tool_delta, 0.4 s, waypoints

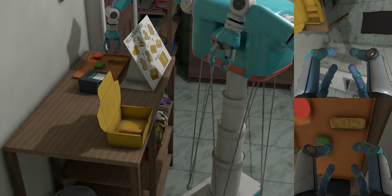R -215 840 1989, -7 100 4, 59 7 -81, 53, tips 0 -33 123, 33 0 124, 0 33 123, -33 0 123. L 234 560 1181, -33 94 -11, 81 34 48, 38, tips 0 26 123, 26 0 123, 0 -25 123, -26 0 123. Base. Camera 953, -1 51 86, 100 2 0

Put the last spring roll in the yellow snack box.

R552462521501501500501i500500500m500500500r500500500 L500500500500500500501t500499500i500500500m500500500r500500500 B500500500
